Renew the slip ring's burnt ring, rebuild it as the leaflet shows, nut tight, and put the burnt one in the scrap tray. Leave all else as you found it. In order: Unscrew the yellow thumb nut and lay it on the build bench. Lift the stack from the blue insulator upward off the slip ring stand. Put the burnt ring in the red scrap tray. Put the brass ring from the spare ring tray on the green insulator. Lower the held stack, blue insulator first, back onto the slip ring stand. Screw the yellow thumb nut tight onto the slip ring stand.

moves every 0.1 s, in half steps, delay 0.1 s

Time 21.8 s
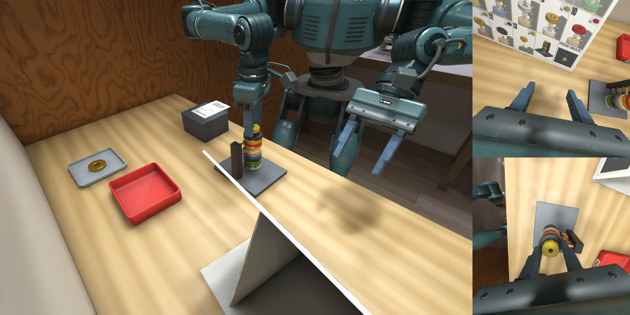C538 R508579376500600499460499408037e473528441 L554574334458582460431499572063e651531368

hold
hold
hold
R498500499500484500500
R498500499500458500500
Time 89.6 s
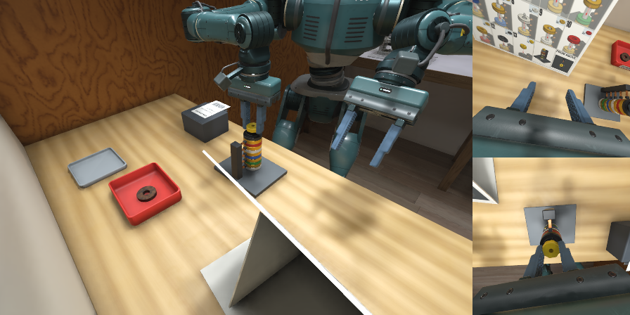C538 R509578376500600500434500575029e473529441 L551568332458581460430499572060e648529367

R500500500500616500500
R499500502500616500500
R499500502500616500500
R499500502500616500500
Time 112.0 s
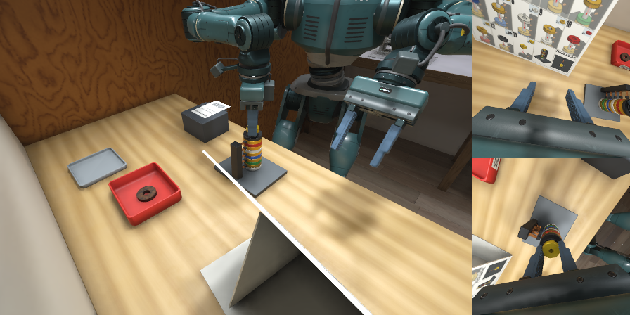C538 R509579375500600501532499595029e473529441 L551568332458581460430499572060e648529367

R499500502500612500500
R499500502500612500500
R499500502500612500500
R499500502500610500500
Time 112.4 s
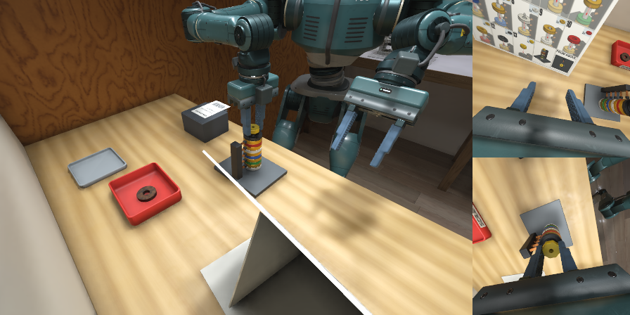C538 R509579375501600500585499552029e473530441 L551568332458581460430499572060e648529367

R499500502500612500500
R500500503500612500500
R502500501500612500500
R502502501500608500500
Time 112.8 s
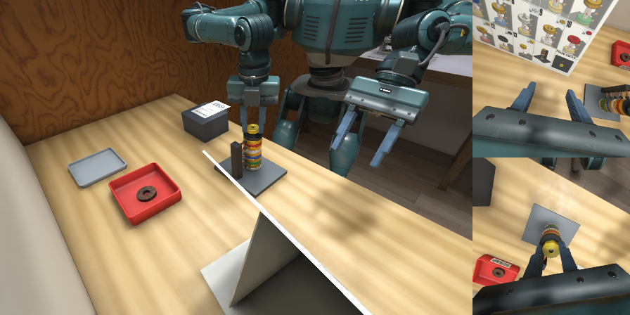C538 R508579375501600500597499476029e473530441 L551568332458581460430499572060e648529367

R502502501500596500500
R500502500500578500500
R500502500500548500500
hold
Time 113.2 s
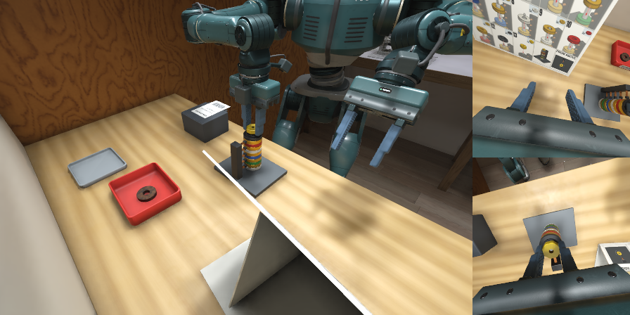C538 R509579376500600499567499426029e473531441 L551568332458581460430499572060e648529367

hold
R500502500501508498500
hold
hold
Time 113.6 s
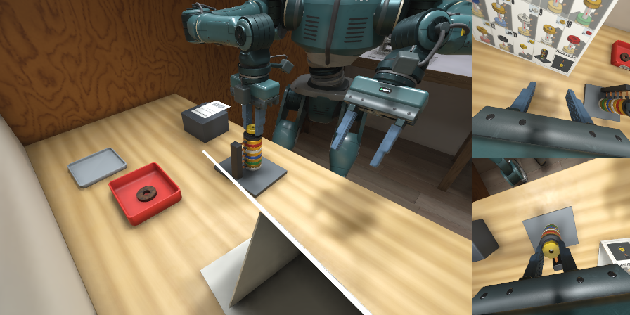C538 R509579376500600499565499424029e473531441 L551568332458581460430499572060e648529367

R500502500500528500500
R500502500500550500500
R498502499500560500500
R497502500500556500500
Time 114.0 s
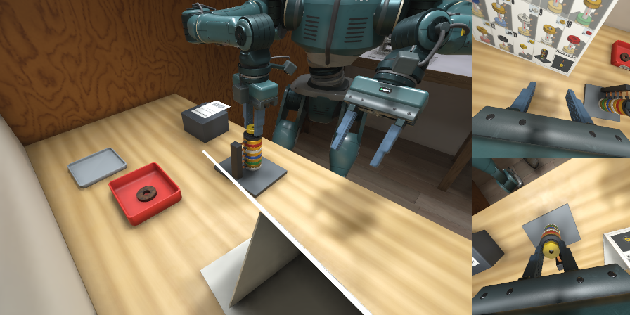C538 R509579376500600499544499410032e473531441 L551568332458581460430499572060e648529367

R499502502500536500500
hold
hold
R497502500502504501515
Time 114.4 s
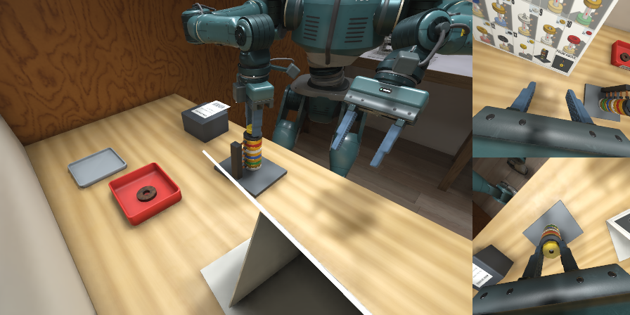C538 R509579376500600499530499405031e473531442 L551568332458581460430499572060e648529367

hold
hold
hold
R503496500500498500524
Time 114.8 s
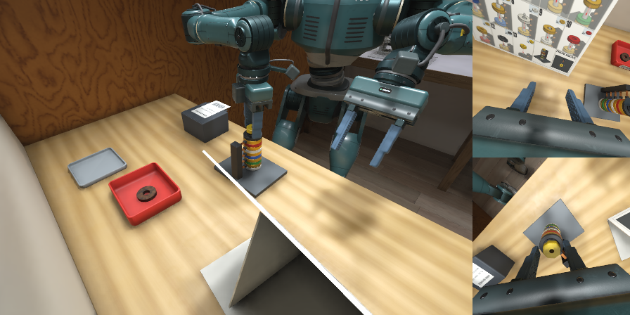C538 R508580376500600499529500404046e473531441 L551568332458581460430499572060e648529367

R503488500
R502476501
R499456509
R496440519
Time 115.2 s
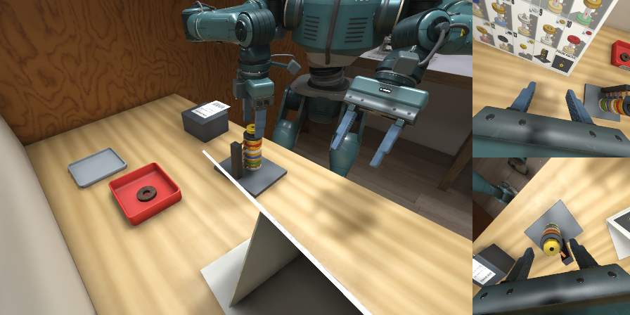C538 R509576376500600500529500404070e473530441 L551568332458581460430499572060e648529367

R488442543
R482454569
R478464585
R477472590
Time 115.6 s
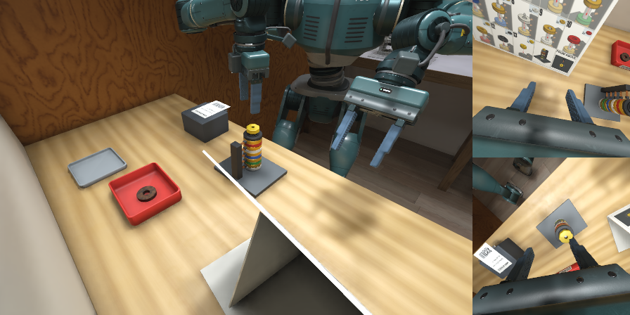C538 R506565387500600499529499404070e468525447 L551568332458581460430499572060e648529367

R476478584501500498500
R479482574
R486486554
R491490533
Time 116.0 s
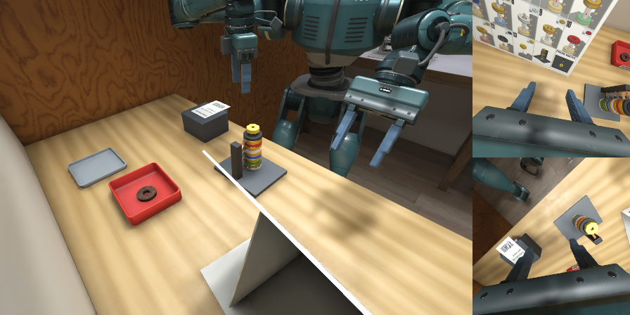C538 R501560404500600499529499404070e459524463 L551568332458581460431499572060e648529367

R495494516
hold
R500500500
hold
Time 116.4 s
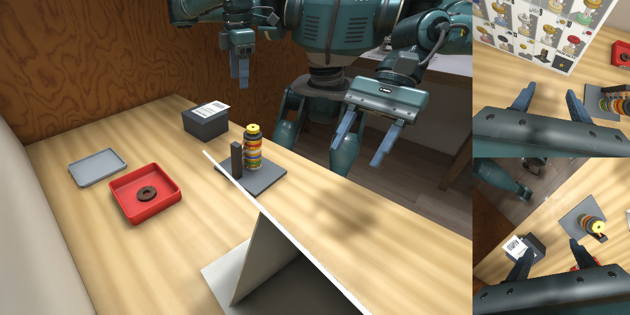C538 R501559406500600499529499404070e458524465 L551568332458581460430499572060e648529367

hold
hold
hold
hold
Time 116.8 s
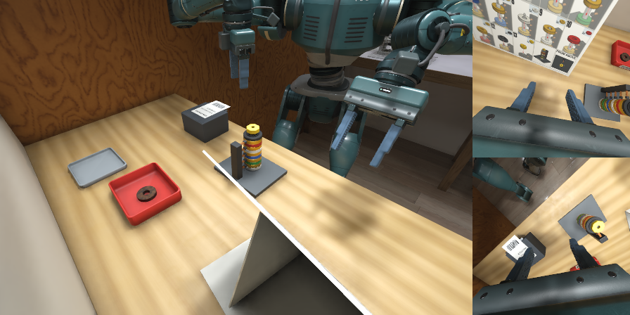C538 R501559406500600499529499404070e458524465 L551568332458581460430499572060e648529367

hold
hold
hold
hold
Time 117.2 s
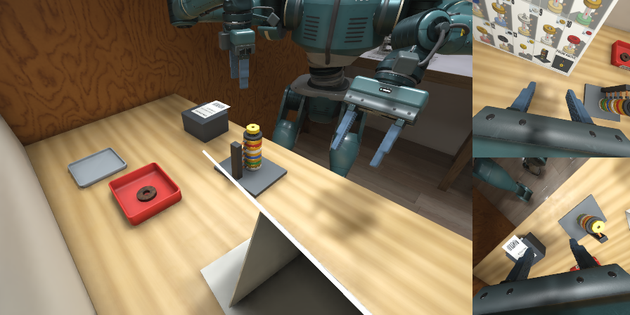C538 R501560406500600499529499404070e458524465 L551568332458581460430499572060e648529367

done
